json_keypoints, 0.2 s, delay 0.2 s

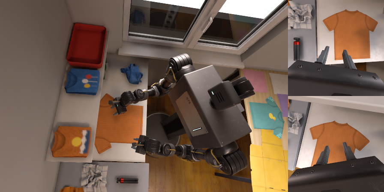R 458 -253 264, 47 0 -88, 0 -100 0, 44. L 407 12 273, 37 -29 -88, -62 -78 0, 44. Base. Camera 528 36 1434, -25 -25 -93, -91 39 14
{"right": {"points": [401.7, -252.8, 369.8, 458.0, -221.2, 263.8, 457.9, -284.7, 263.8]}, "left": {"points": [363.3, 46.9, 379.6, 387.3, -12.8, 273.4, 427.0, 37.2, 273.5]}, "base": [0.0, 0.0, 0.000]}

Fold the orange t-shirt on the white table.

{"right": {"points": [401.9, -251.9, 369.6, 458.2, -220.4, 263.6, 458.1, -283.9, 263.7]}, "left": {"points": [363.1, 47.5, 379.6, 387.1, -12.4, 273.5, 426.9, 37.7, 273.5]}, "base": [0.0, 0.0, -0.186]}
